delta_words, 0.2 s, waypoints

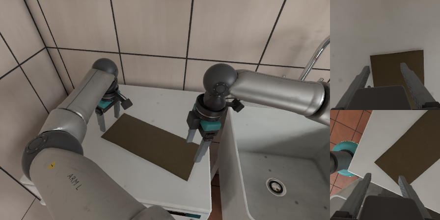R 89 435 301, -12 99 -4, -22 2 98, 59. L -197 491 453, -15 99 7, 47 1 88, 66. Camera 553, 1 69 73, 100 -1 0

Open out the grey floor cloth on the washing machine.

R left 20 down 27 away 2 ccw 4 tipleft 1 L left 2 away 1 tipleft 1
